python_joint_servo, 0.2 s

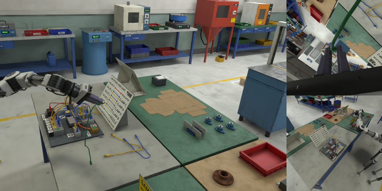R joints -39 107 75 96 -58 -74 59, 911 -108 450, 85 -1 -53, -44 54 -72, 12. Torso joints 684. Base. Camera 691 -1183 1003, 35 83 -43, 93 -36 5
arm.servo_j([-0.672, 1.864, 1.304, 1.679, -1.010, -1.290, 1.029])
arm.gripper.move(0.012)
torso.move(0.684)
base.move(0.000, 0.000, 0.000)

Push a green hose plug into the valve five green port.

arm.servo_j([-0.694, 1.862, 1.285, 1.718, -1.001, -1.343, 0.858])
arm.gripper.move(0.000)
torso.move(0.683)
